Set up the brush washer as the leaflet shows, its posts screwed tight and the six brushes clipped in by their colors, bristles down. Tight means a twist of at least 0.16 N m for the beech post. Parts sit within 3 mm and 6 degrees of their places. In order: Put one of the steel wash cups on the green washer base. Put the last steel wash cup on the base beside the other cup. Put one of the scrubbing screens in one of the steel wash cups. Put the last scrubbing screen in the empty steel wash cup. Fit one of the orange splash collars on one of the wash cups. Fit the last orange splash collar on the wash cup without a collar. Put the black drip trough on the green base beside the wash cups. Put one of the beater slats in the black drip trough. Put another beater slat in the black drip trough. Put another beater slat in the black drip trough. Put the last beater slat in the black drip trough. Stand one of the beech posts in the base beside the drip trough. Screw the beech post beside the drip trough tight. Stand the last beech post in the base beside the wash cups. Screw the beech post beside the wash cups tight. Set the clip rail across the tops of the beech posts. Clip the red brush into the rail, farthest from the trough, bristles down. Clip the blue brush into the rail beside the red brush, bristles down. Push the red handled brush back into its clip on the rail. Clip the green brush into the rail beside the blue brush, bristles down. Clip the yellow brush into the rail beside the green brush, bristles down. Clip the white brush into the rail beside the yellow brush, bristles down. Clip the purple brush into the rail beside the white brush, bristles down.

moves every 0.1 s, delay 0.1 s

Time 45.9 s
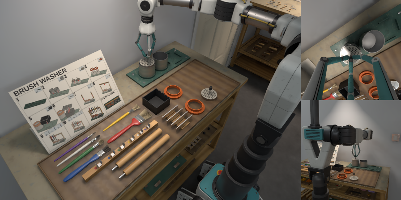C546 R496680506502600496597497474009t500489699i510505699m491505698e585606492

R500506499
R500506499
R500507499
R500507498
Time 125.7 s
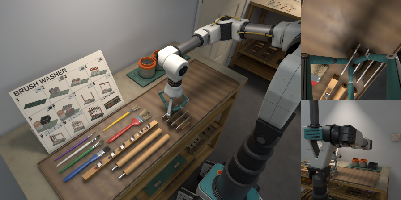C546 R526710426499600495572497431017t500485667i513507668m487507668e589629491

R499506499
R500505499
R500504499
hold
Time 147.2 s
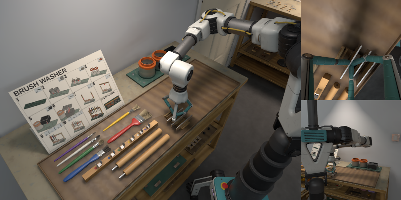C546 R531712421500600495572497431001t500491666i505504666m496504667e575624499

R501477498i494495496
R501470499
R503467505
R505468514
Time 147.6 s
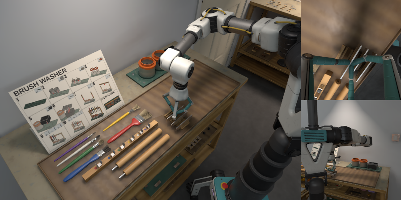C546 R531707421499600495572497431001t500491666i505504666m496504667e575622499

R509473529500500499500e529480521
R513480542499500498500t500506497m506493496
R516486552
R518491557498500498500
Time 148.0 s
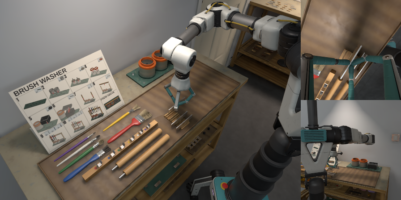C546 R533698428500600495572497431001t500491666i505504666m496504667e581617505

R518491558498500498500t500507496m507495495
R517490559498500498500
R517490558499500498500
R518490558499500498500
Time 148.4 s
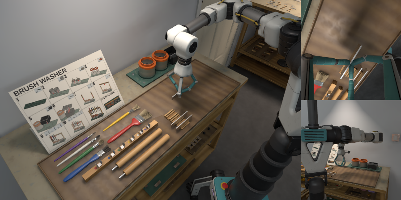C546 R538695447502600492572493431001t500491666i505504666m496504667e599612513

R518490559499500498500
R517489560499500498500
R516489560499500498500
R516489559499500498500
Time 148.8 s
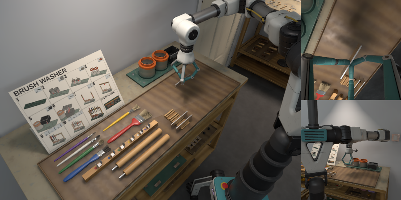C546 R543693466504599491572491431001t500492666i505504666m496504667e616606517

R516490558
R515490558499500499500e534491500
R515489557499501499500
R515488557498501498500
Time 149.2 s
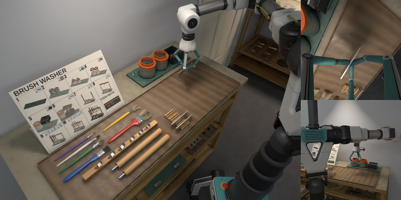C546 R548690485506599489572488432001t500492666i505504666m496504667e628601518

R512489556
R508491556499500498500
R501494557499500498500
R495496559498500498500
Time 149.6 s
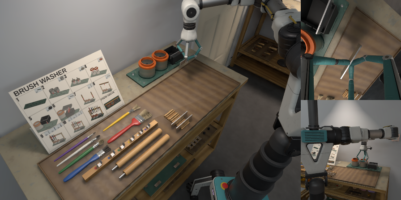C546 R552687503508599487571485431001t500492666i505504666m496504667e635599518

R488496559498500497500
R482496557498500497500
R477496555498500497500
R475498553498500497500e452514498
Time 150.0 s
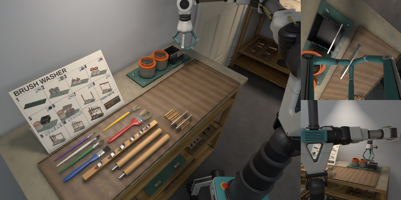C546 R549686523511598484571481432001t500492666i505504666m496504667e630601518

R475501547498500498500
R477506540499500498500
R483515527
R489521515
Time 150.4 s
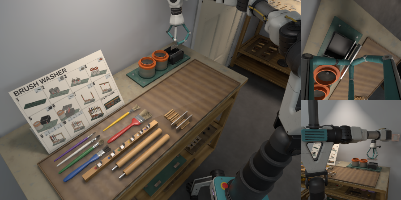C546 R541686539514597480570476433001t500492666i505504666m496504667e615606517

R494523506
R498520501
R499512499
R500506498
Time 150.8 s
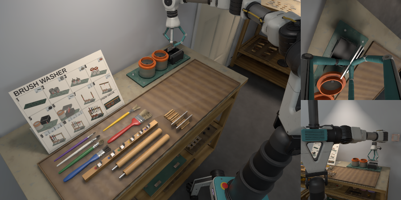C546 R537693543515597481570476432001t500492666i505504666m496504667e608609516

hold
hold
hold
hold
hold
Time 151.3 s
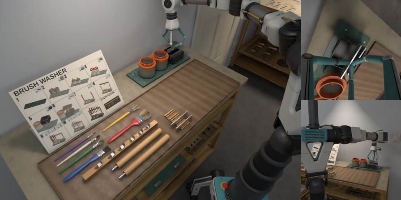C546 R537695543515597481570477432001t500492666i505504666m496504667e608610516

hold
R501497498
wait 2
R503499497498501499500
R504501496497501499500
R505503495496501498500
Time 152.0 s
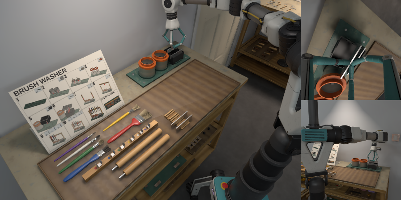C546 R537695542515597480569476432001t500492666i505504666m496504667e608610516

R504504495497501499500
R503504496498501499500
R503504497
hold
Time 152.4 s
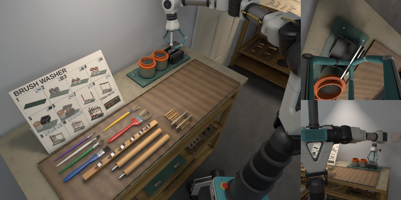C546 R538697541516596477568472432001t500492666i505504666m496504667e607611515

hold
hold
Rt500506497
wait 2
R501500499
R501501499
R500503499
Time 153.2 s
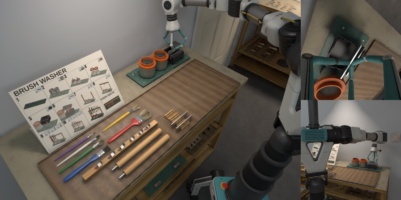C546 R538698541516596477568472432001t500492666i505504666m496504667e607611515

R500503499
R500503498
R500503497
hold
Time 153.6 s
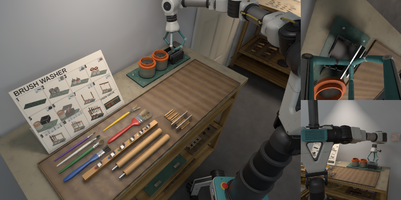C546 R538699541516596477568472432001t500492666i505504666m496504667e606612515

R501500498
hold
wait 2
R501499499
R501501499
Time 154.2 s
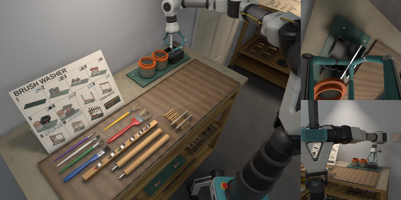C546 R538700541516596477568472432001t500492666i505504666m496504667e606612515

R501502498
R501502498
R502502498
hold
